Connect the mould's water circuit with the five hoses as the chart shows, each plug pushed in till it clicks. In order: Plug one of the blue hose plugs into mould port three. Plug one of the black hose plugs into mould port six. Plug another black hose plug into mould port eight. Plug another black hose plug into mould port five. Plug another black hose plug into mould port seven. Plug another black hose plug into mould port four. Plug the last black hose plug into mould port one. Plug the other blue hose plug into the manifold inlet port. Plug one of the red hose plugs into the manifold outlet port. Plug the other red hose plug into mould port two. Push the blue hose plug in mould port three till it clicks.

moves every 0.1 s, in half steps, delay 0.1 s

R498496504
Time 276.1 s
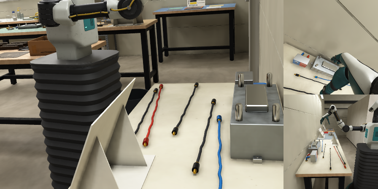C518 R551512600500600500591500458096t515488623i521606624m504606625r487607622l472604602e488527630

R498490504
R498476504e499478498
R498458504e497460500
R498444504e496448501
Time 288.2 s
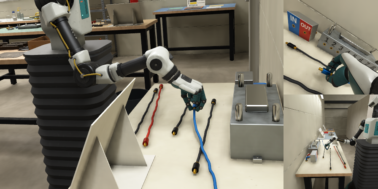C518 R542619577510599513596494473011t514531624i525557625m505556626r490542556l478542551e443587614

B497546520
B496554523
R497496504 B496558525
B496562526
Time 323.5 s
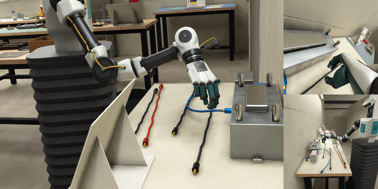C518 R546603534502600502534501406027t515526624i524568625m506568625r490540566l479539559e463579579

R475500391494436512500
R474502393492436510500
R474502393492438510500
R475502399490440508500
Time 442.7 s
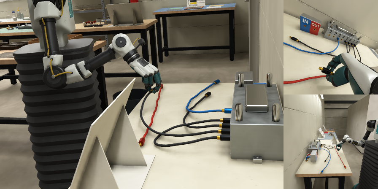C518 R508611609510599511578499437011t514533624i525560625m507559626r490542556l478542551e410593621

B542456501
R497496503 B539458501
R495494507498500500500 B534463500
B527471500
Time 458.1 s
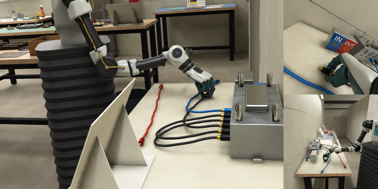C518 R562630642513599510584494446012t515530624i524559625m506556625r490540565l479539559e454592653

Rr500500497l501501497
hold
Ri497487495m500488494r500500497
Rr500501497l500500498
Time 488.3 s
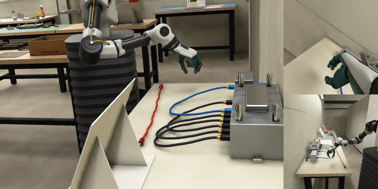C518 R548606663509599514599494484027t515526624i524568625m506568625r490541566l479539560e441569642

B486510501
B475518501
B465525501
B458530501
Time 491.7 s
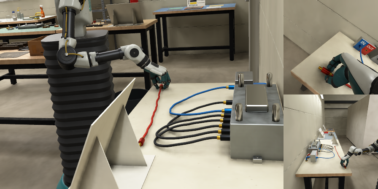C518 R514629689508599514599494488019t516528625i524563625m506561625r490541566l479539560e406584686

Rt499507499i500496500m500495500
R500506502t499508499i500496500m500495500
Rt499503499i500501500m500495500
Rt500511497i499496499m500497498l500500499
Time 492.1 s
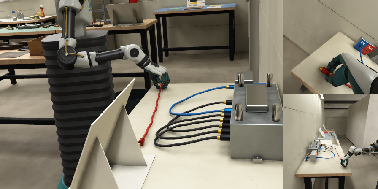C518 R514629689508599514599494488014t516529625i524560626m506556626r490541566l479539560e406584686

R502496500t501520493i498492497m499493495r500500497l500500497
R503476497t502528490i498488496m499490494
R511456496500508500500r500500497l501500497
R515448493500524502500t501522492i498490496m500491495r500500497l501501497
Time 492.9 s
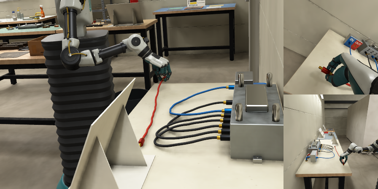C518 R518618686510599513592496462011t516532624i523560625m507557625r491540560l479540554e410585687

R515474493501550504500t502525491i498488496m499489495r499501498l500501498
R513478495501546504500t502526490m499488494r499501498
R509480496501538504500l500501499
R507484496501530504500r500501499l500501499
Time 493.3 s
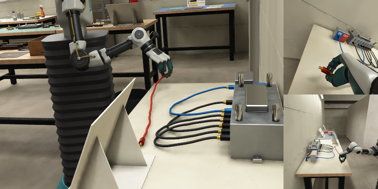C518 R521613684511599511573499431011t515532624i523560625m506557625r490541557l479541552e421591700

R505486497500524502500t502522492i498489496m499489495
R506488499500520502500t502518494i499491497m499491496r500501499l500501499
R504490501500514500500r500501499
R502494502m500491496
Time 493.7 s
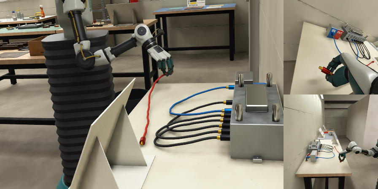C518 R522611683512599510562500422011t515532624i524560625m506557626r490542556l478542551e425592704

hold
hold
B502498501
B510493505
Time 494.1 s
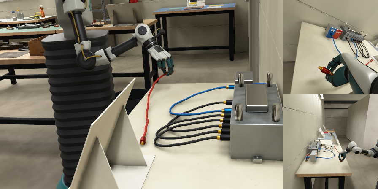C518 R522611683512599509562500421011t515532624i524560625m507557626r490543556l478542551e426592704

B520487511
B531481516
B538475520
R508500501500500502500 B544472523
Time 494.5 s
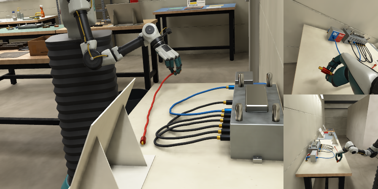C518 R538611681512599510565500424011t515532624i524560625m507557626r490543556l478542551e441592697

B545471524
B544472523
B541473522
B534478518
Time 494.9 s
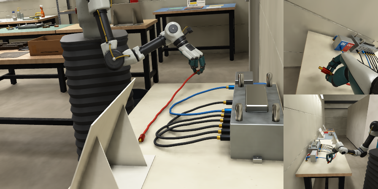C518 R564612678510599511570501429011t515532624i524560625m507557626r490543556l478542551e465592689

B525484514
B514491508
hold
hold
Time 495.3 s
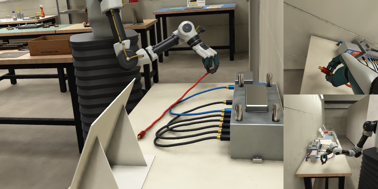C518 R574611678510599511572501431011t515532624i524560625m507557626r490543556l478542551e474592686

hold
hold
hold
hold
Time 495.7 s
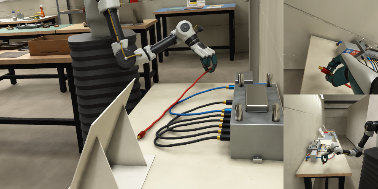C518 R572611678510599511572500431011t515532624i524560625m507557626r490543556l478542551e474592686

hold
hold
hold
R498496502
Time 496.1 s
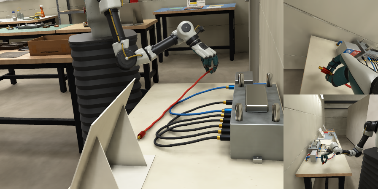C518 R573611678510599511572500431011t515532624i524560625m507557626r490543556l478542551e474592686

hold
R500498498500506500500
R501496492500516500500
R501494484500530500500
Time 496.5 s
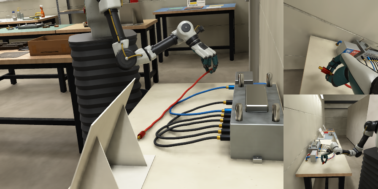C518 R573611677511599511569500427011t515532624i524560625m507557626r490543556l478542551e475592686

R502494478498540500500
R502496474498548500500
R502494472500552500500t501520494i498490497
R500494466500554500500t501519494i498491497
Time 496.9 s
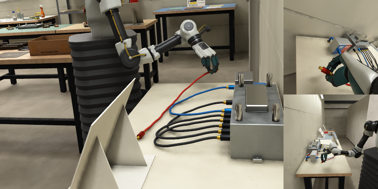C518 R573611672514599507543500410011t515532624i524560626m507557626r490543556l478542551e480592690

R499492458498554500500
R494492442498552502500
R486492421498550502500
R479494403498542502500
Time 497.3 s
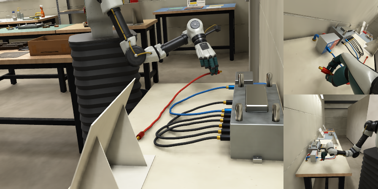C518 R572610660515599501509500400011t515532625i524560626m507557626r490543556l478542551e487589686

R472496392500530502500
R470496390500520502500
R468496394500514502500t502521493i498490496m499490495
R473498402498514502500t502519494i499491497m499490496
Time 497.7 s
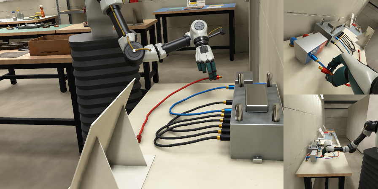C518 R567610638514599499491500400011t515532625i524560625m507557626r490543556l478542551e484581667

R480502411498514502500
R493508428500514502500t502521493i498490497m499490495
R504516450500514502500i498490497
R514520469500514500500t502523492i498489496m499489494
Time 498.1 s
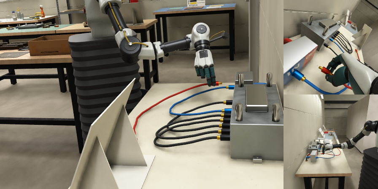C518 R565612623512599498482500402011t515532625i524560626m506556626r490543556l478542551e484575659

R519522481498514500500t502525490i498487495m499488494
R515516489498510500500t502524492i498488496
R508508497500506500500t501520494i498491497m500491496
R502500500
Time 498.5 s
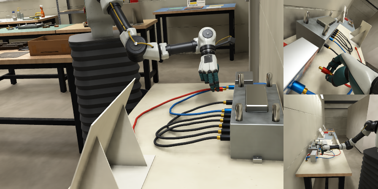C518 R568616619511599497474500403011t515532625i524559626m505556626r490543556l478542551e489576663

hold
Ri499490497
hold
hold
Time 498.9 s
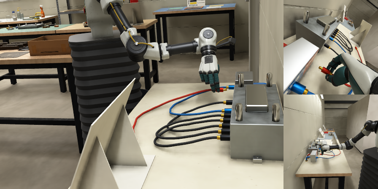C518 R568616619512599497474500403011t515531625i524559626m506557626r490543556l478542551e490576663

R514504497498498500500
R528512492
R530512492
R524506494t502523492i498489496m499489495
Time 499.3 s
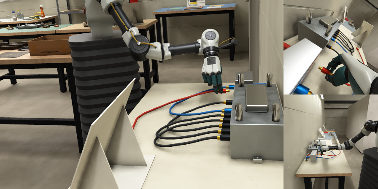C518 R572619618512599497475500403011t515531625i524559626m506557626r490543556l478542551e494575666

R518498497t502521493i498490496
R514496497m500490495
R510496499
R510496499
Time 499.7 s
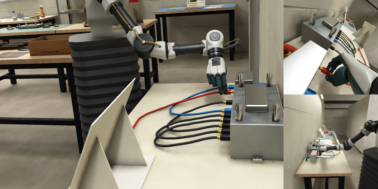C518 R576619617512599496475499403011t515531625i524559625m507556626r490543556l478542551e499574668

R508496501500498500500
R508494501
Rt502522492m499489495
Rt502524491i498488496
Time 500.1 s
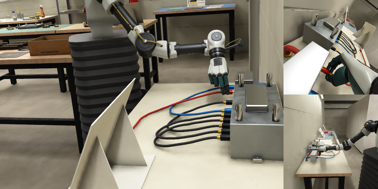C518 R577619617511599497476499403011t515531625i524559625m507556626r490543556l478542551e500574669

R502496502t502527490i497487496m498487494
Rt502528489i497487495
hold
R502496502i498486495
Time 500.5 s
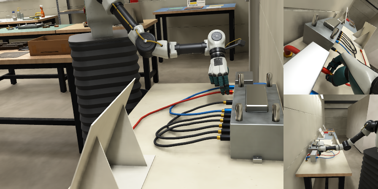C518 R577619617511599497476499403011t514532625i523559626m505556626r490543556l478542551e501574669

R506496502
R512496501
R518496503
R520494503500498500500
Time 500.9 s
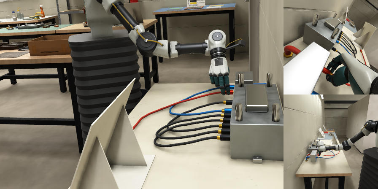C518 R579619616511599497476499403011t514532625i524560626m505556626r490543556l478542551e503573670

R520494505
R522494504500498500500
R522494504
R524494504
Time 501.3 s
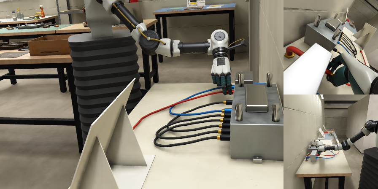C518 R580619616509600497476499403011t511533624i524560626m504557626r490543556l478542551e506571672

R524494504
R525494506
hold
R514494505
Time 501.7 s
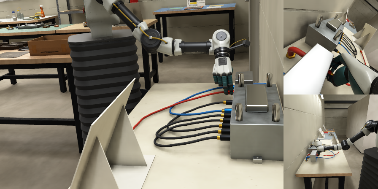C518 R581619616509600497475499403011t511533624i524560626m504557627r490543556l478542551e508570673

R506494504
R500496502500498494500
R496496500
R494496500500500496500
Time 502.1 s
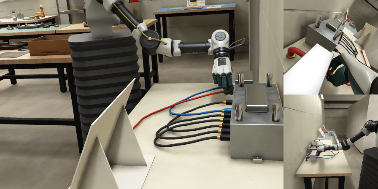C518 R581619616511599496476499403011t512533625i524560626m504557626r490543556l478542551e505572671

R496496500
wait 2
Rt504524491i498487495m501488493r500500501l500500501
Rt503512496i499495498m501497497r500500503l501498504
Rt502499499i500505499m501508499r500498508l501498506
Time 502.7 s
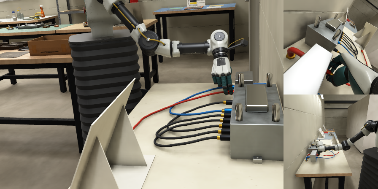C518 R580619616512599496476499403011t513532625i524560626m505556626r490543556l478542551e504572671

Rt502494500i500508500m500511500r500499506l501498506
Rt502494500i500508500m501512500r500499503l500499504
Rt501494500i499505500m500506500r500500502l500499503
Rt500498500i499501500r500500502l500500502
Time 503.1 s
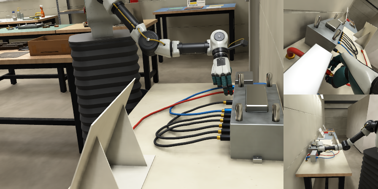C518 R580619616512599496476499403024t515527624i524567626m506567626r490541563l479539558e504572670

Rm500499500
R494486504t500501500r500500502
R488470505
R476448506r500499501
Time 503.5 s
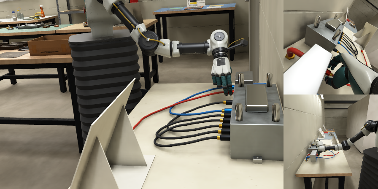C518 R580618616512599496476499403027t515525624i523568626m506568625r490541565l478539560e502572669

R463432509
R453432519500490502500
R450442534500472506500
R459462547501454508500
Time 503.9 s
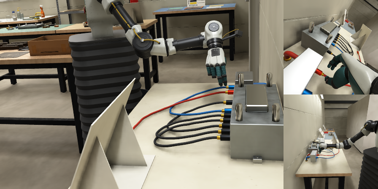C518 R573606618512599496480499402027t515526624i523568626m506568625r490540566l479539560e491573660

R474478552499442510500
R488492553499438510500
R494498553497436512500
R496500552497436510500
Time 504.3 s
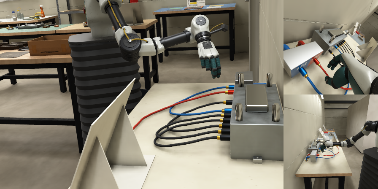C518 R568603628506600499518497402027t515526624i523568626m506568625r490540566l479539560e479572653

R498500550495436508500
R498500550495436508500
R498502550494436506500
R498502552494436506500
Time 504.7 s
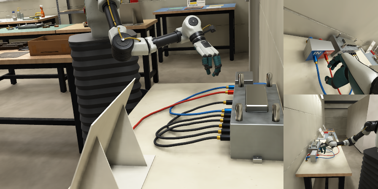C518 R567603638500600496559496419027t515526624i523568626m506568625r490540566l479539560e472569648

R500502552492436505500
R500502550492436505500
R498504550492438503500
R498502550492438503500
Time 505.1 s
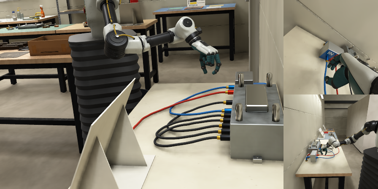C518 R567604647500600490588496453027t515526624i523568626m506568625r490540566l479539560e466564643

R497502548492440501500
R499502544492446501500
R499502538492454499500
R500502532494462498500
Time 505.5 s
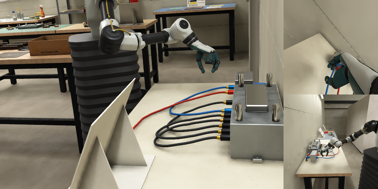C518 R566605655503599485599495487027t515526624i523568626m506568625r490540566l479539560e464560640

R500500526496470500500
R499500520498476500500
R499500518498480498500
R501500514498486498500
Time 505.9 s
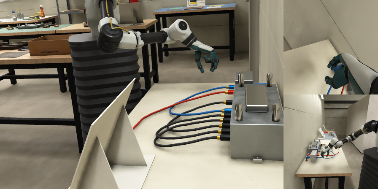C518 R566606660508598483599494512027t515526624i523568626m506568625r490540566l479539560e463556637

R501498508500492500500
hold
hold
hold
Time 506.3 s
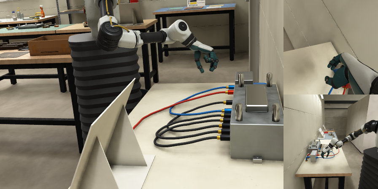C518 R566606661509598483598494517027t515526624i523568626m506568625r490540566l479539560e463555637

hold
hold
R504498504
hold
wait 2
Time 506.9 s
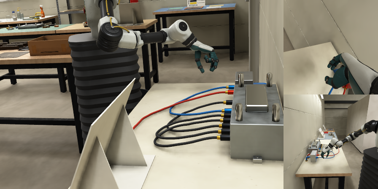C518 R567606662509598483598494517027t515526624i523568626m506568625r490540566l479539560e463557638

hold
B499498499
B498496498
B496493497
B493490496
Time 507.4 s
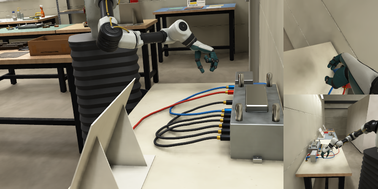C518 R566606660509598483598494516027t515526624i523568626m506568625r490540566l479539560e462557636

B491486494
B490483493
B488480492
B486478491
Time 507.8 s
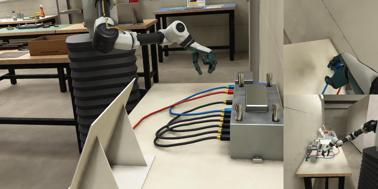C518 R561606651508598483599494515027t515526624i523568626m506568625r490540566l479539560e456557628

B484476489
B483474488
B482472488
B480469487
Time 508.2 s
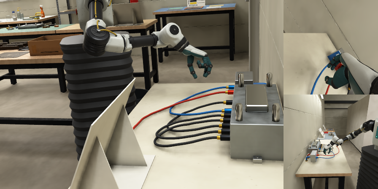C518 R553606636508598483599494512027t515526624i523568626m506568625r490540566l479539560e447557616

B479467486
B478466485
B478465484
B477464484
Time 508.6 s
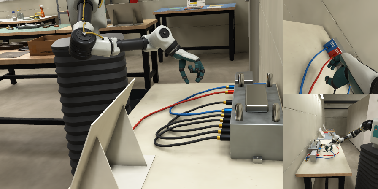C518 R541606617507598482600494507027t515526624i523568626m506568625r490540566l479539560e434557601

B476463484
B476463484
B476462483
B476462483
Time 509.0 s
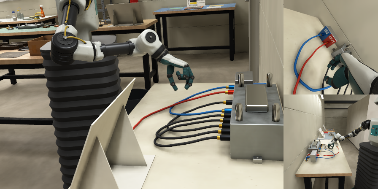C518 R527606595506598482600494503027t515526624i523568626m506568625r490540566l479539560e419557585

B476463484
B476463484
B477464484
B477465485
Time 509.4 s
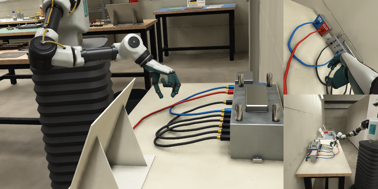C518 R512606575505598482600494498027t515526624i523568626m506568625r490540566l479539560e403557569

B478466486
B479467486
B481469486
B482472487
